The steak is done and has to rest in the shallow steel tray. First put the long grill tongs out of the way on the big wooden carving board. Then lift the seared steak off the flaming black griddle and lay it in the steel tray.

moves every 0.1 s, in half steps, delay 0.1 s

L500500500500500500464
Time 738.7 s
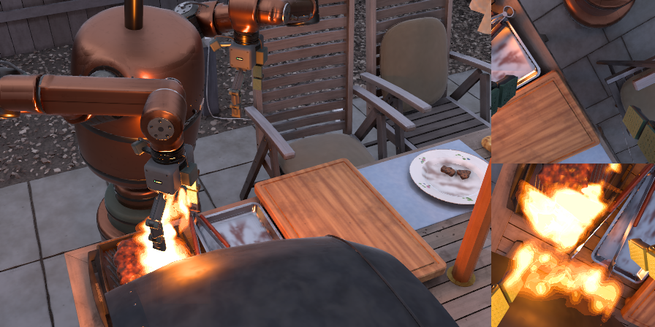C538 R462696455500600500538500593138e376630480 L499689564500600500538500593138e540653635

L493508488499504498500e496494493
L481520471497512497500e489482483
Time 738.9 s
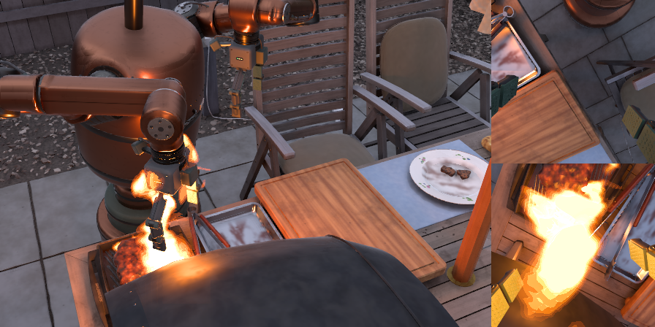C538 R462696455500600500538500593138e376630480 L499689564500600500538500593134e540653635

R498498501 L466536447495522494500e480466473
R498498501 L452550430491530492500e473466458
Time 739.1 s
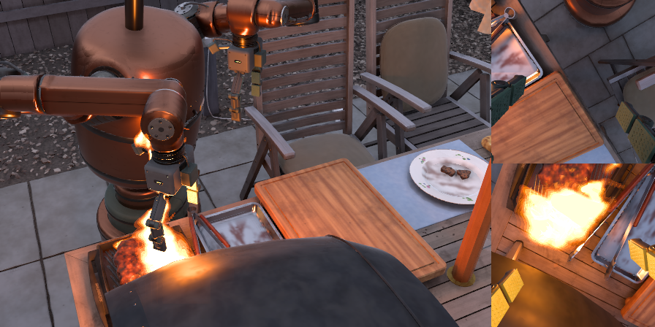C538 R462696455500600500538500593138e376630480 L498691561501600499541500591118e539653634

L444562417488536489500e468484440
L440568407487538487500
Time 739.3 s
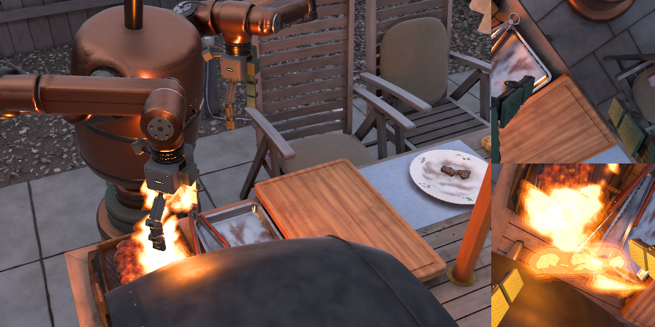C538 R462696455500600500538500593138e376630480 L494695556503600497548501588102e537649631

L442570402487540487500
L442570402485540489500
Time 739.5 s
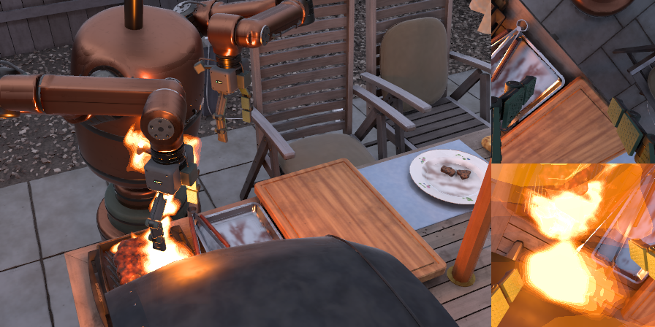C538 R462696455500600500538500593138e376630480 L490701548506600494557502582102e534649625

L441570404485542489500
L441568404485542489500
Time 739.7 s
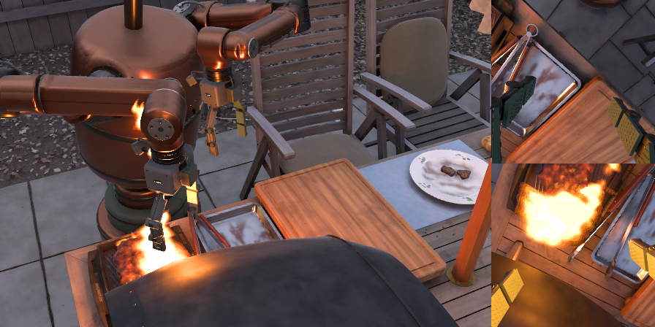C538 R462696455500600500538500593138e376630480 L485706540508599490566502575102e531651618

L439566402485542489500
L438564401485542489500
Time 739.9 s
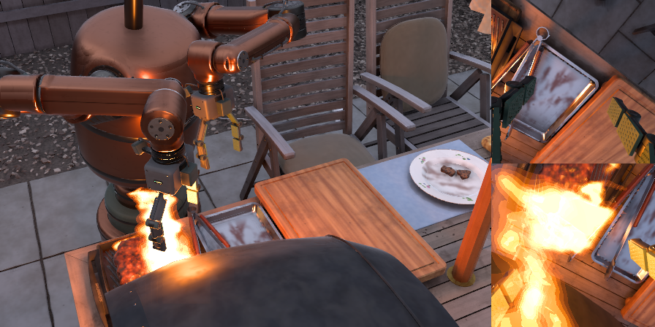C538 R462696455500600500538500593138e376630480 L481712533510598485574502567102e528653612

L440564399485540489500
L442562402485538489500
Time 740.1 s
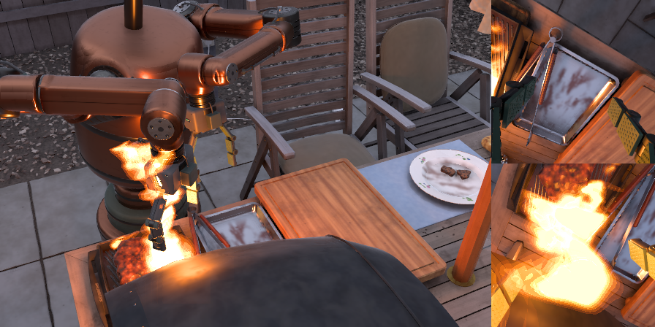C538 R462696455500600500538500593138e376629480 L476717525511598481582502558102e524655606

L448554413487534490500
L458544431489528491500
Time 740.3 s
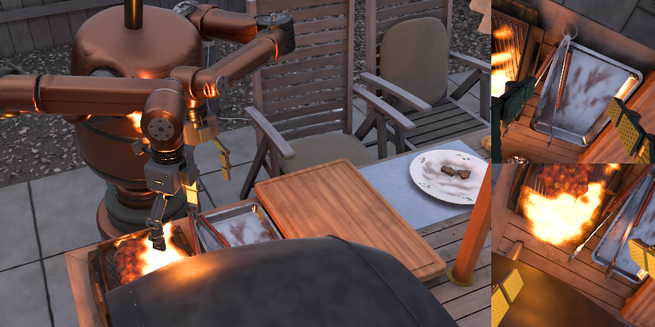C538 R462696455500600500538500593138e376629480 L471722517512597477587501549102e520658601

L470528455492520494500
L485516476
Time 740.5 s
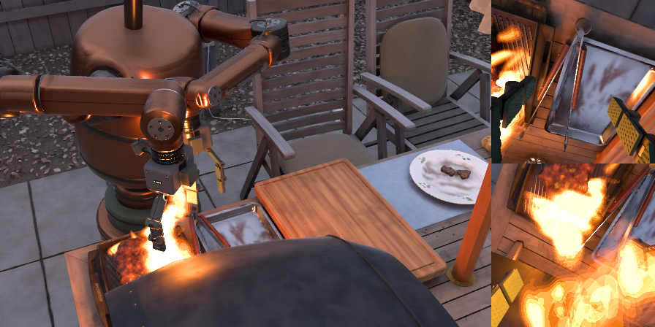C538 R462696455500600500538500593138e376629480 L468725511512596474591500542102e516660597

hold
hold
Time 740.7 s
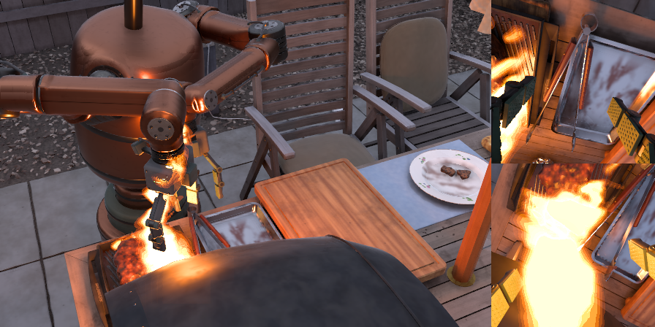C538 R462696455500600500538500593138e376629480 L467727509513595472592499539102e514660595

hold
hold
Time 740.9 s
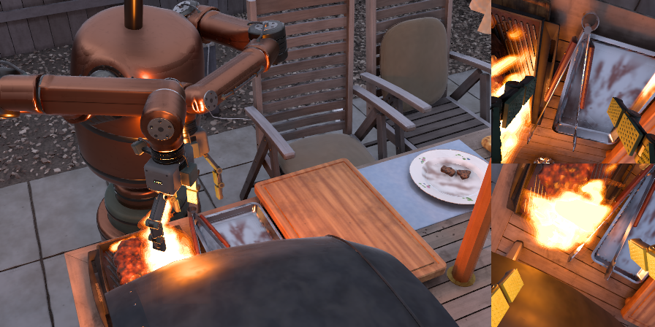C538 R462696455500600500538500593138e376629480 L467727509513595472592499539102e514661595

L501518489
L505540475
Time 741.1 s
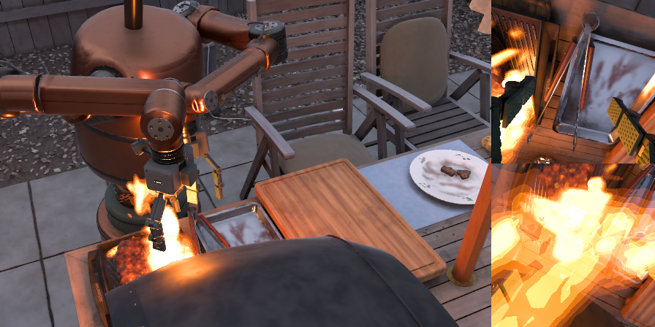C538 R462696455500600500538500593138e376629480 L467727509512595472592500539102e514661595

L511566460
L514582452500498500500
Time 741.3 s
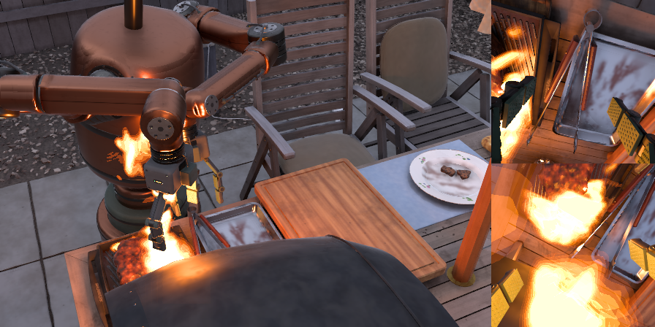C538 R462696455500600500538500593138e376629480 L467730507512595472592500539102e513662594

L515584459
L513578471
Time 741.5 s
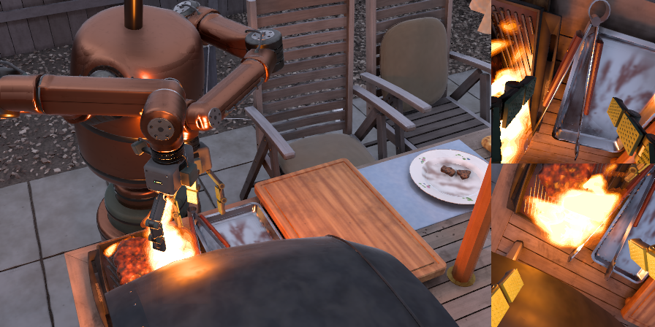C538 R462696455500600500538500593138e376629480 L468737503513595472592499540102e512666592

L508564485
L505548493
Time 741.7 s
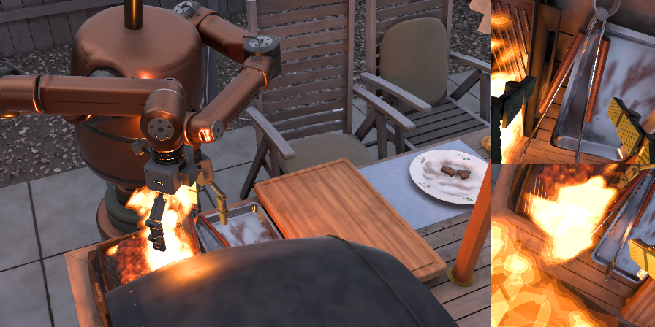C538 R462696455500600500538500593138e376629480 L469743501513595472592499540102e510670590

L503530497
hold
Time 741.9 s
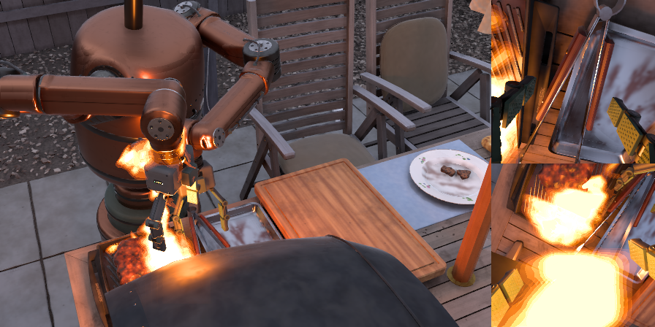C538 R462696455500600500538500593138e376629480 L470747500513595472592499540102e510672590

hold
hold
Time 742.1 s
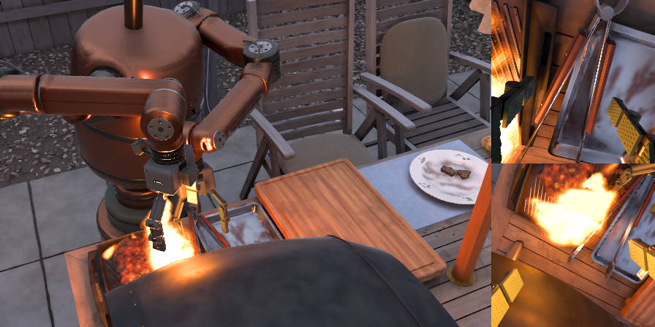C538 R462696455500600500538500593138e376629480 L470748500513595472592500540102e510673590

hold
L500500503500500500460
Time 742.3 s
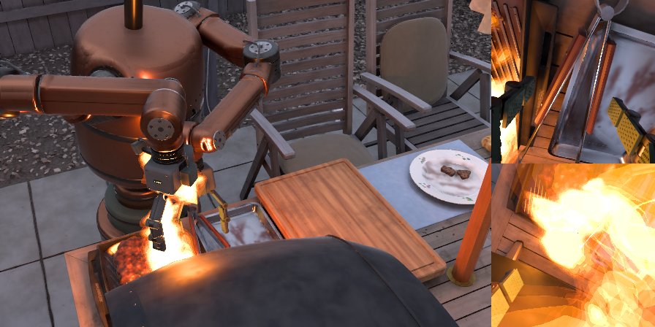C538 R462696455500600500538500593138e376629480 L470748500513595472592500540102e510673590

L501500502500500500460
L501500502500500500460
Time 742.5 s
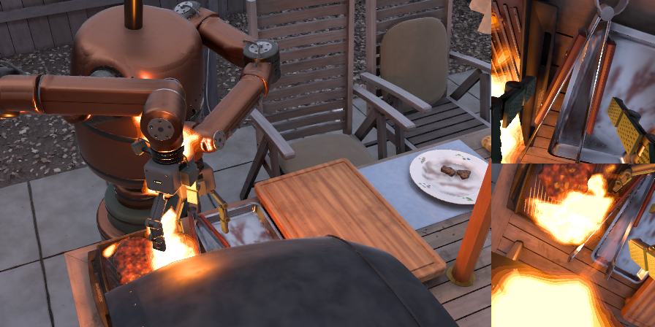C538 R462696455500600500538500593138e376629480 L470748500513595472592500540100e510673590

L500498500500500500460
L500498500500500500460
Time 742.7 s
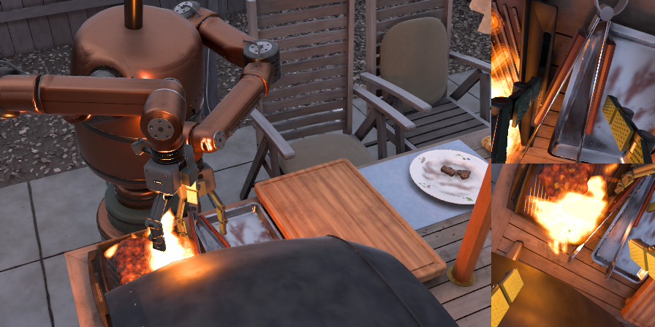C538 R462696455500600500538500593138e376629480 L470748500513595472592500540084e510673590

L498498501500500500460
L498500501498500501460
